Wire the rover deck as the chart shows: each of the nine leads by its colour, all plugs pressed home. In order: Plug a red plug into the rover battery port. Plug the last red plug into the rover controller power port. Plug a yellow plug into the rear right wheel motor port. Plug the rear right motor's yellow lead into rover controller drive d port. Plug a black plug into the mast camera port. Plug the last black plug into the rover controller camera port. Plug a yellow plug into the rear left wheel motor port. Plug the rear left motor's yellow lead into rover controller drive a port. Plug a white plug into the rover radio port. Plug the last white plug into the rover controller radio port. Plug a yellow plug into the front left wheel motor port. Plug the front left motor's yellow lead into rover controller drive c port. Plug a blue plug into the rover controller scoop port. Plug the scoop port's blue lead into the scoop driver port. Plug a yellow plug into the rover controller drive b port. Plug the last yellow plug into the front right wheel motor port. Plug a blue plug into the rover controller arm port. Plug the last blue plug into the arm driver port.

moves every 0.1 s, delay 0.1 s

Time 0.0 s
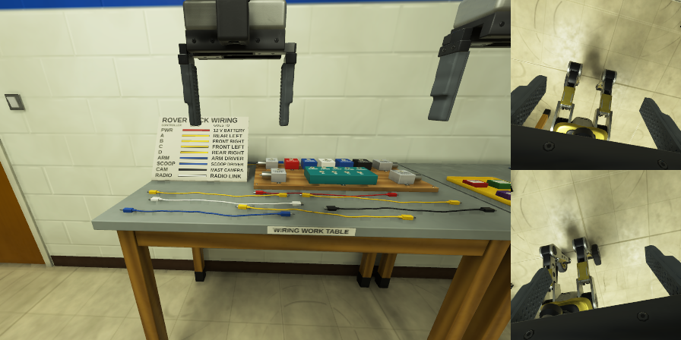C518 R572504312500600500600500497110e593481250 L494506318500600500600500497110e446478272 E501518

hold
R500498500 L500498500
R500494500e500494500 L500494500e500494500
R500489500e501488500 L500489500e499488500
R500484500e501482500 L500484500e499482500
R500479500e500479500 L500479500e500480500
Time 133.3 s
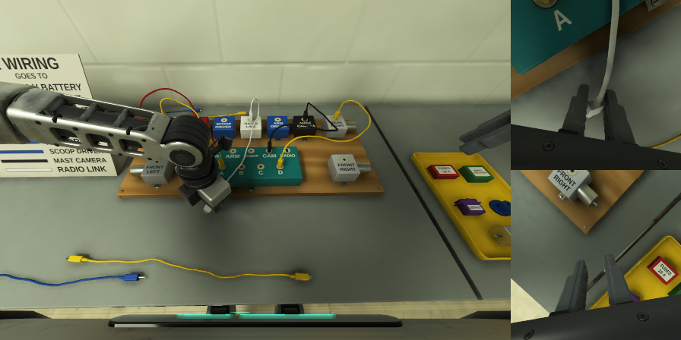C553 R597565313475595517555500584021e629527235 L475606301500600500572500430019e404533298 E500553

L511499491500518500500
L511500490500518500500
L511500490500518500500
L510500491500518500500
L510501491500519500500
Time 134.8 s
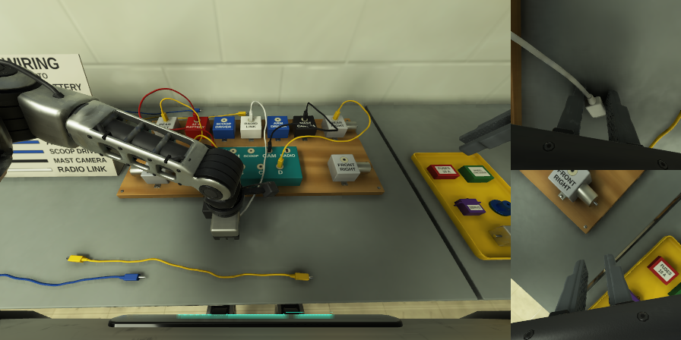C553 R597565313475595517555500584021e629527235 L486613292500600500501500400023e419536305 E500553

L497499500500500507500
L495497500500500515500
L495497501500499518500
L496497500500499518500
L497498500500500518500
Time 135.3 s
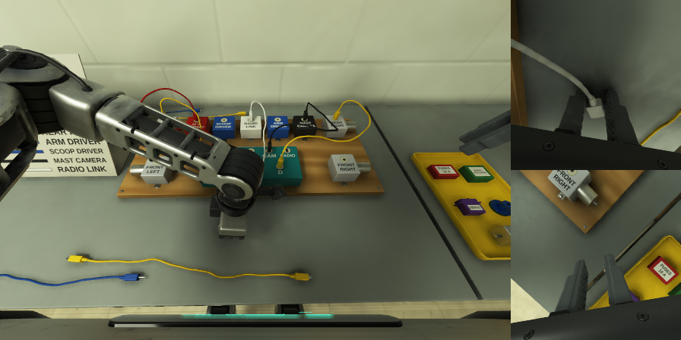C553 R597565313475595517555500584021e629527235 L484612292479598500501500400023e427534307 E500553

L499498500500500519500
L500498500500500519500
L501498500499500518500
L501499500499500518500
L501499500500500518500e536505496
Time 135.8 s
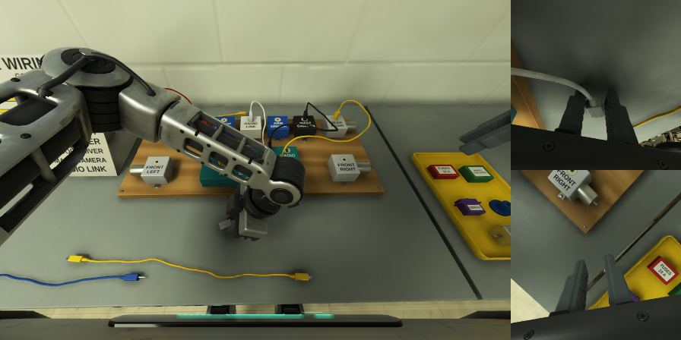C553 R597565313475595517555500584021e629527235 L484611292447585499501500400023e447535309 E500553

L501499500500500518500
L501498500500500518500
L501499500500501518500
L501499500500501517500
L501499500500500511500
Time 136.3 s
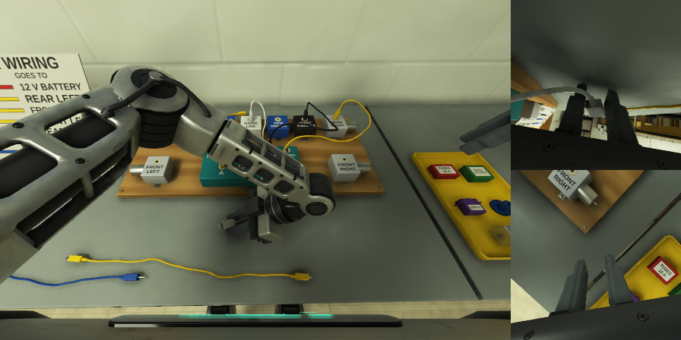C553 R598565313475595517555500584021e629527235 L484610292422562499501500400023e464539306 E500553

hold
hold
L494500499
L489499499
L491499500
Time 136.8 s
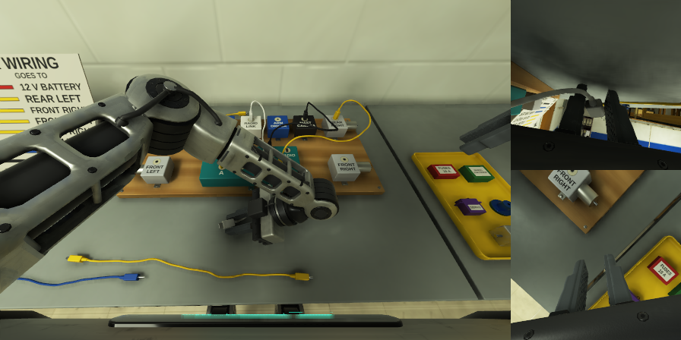C553 R597565313475595517555500584021e629527235 L483610292418557499501500400023e468541304 E500553

hold
hold
L500500500500500500490
L500500500500500500490
L500500500500500500483
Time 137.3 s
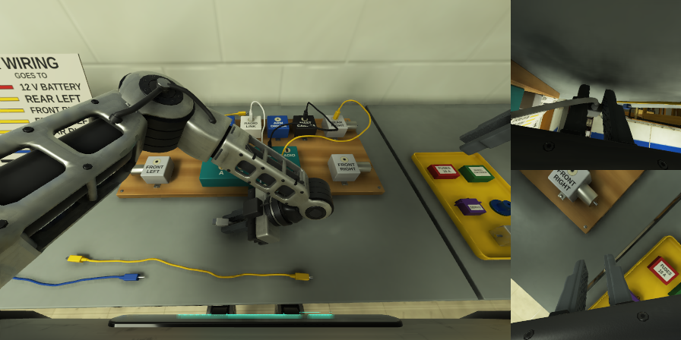C553 R597565313475595517555500584021e629527235 L481610292418557499501500400017e466541305 E500553

hold
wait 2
L500501500
L500505500
L500509500
L500507500
